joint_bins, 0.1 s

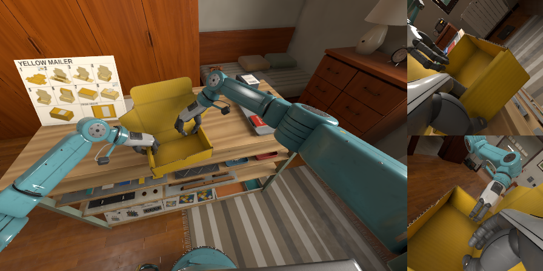R joints 83 6 -73 47 106 -72 -68, 563 24 906, -1 6 -100, -19 98 6, 19, tips 16 34 122, 21 65 124, 4 72 124. L joints 43 41 -37 98 72 -68 -43, 514 191 845, 14 1 -99, -30 95 -3, 3, tips 16 -38 123, 21 -56 124, 4 -56 123. Torso joints 279. Base. Head -4 48. Camera 157 -5 1332, 67 -5 -74, -7 -100 0

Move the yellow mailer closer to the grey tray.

127 137 130 141 127 129 125 111 128 128 128 128 128 128 128 128 128 128 128 128 128 128 128 128 1 128 128 128 128 128 128 128 128 128 128 128 128 128 128 128
